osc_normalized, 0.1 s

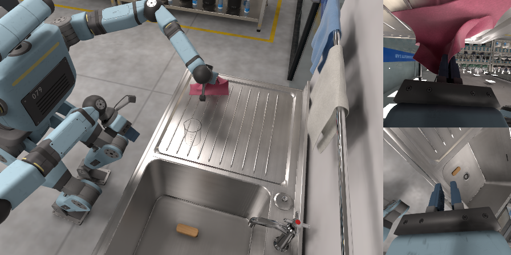R 556 -119 1035, 61 11 -79, 74 -45 50, 17. L 723 344 987, -1 76 -65, -99 6 9, 2. Camera 944 -663 1831, -19 62 -76, 96 29 0

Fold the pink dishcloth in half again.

[0.000, 0.000, 0.000, 0.000, 0.000, 0.000, 0.64, -0.009, 0.000, 0.046, 0.015, -0.008, 0.010, 1.00]
